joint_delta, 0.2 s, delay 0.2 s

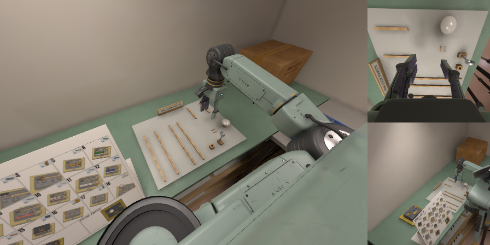R joints 100 100 -79 101 -77 99 -88, 557 -367 111, 0 1 -100, -100 -2 0, 56. Torso joints 607. Base. Head -30 48. Camera 224 -39 535, 58 -34 -74, -50 -87 0

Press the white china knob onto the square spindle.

R545481484457465494406500 B500500500
